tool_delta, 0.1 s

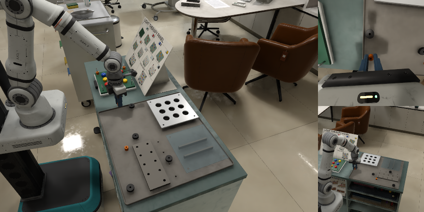R -183 719 829, 0 100 0, 53 0 -85, 15. Base. Camera 781, 1 66 75, 100 -1 0

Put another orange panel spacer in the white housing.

R515481461500500508485
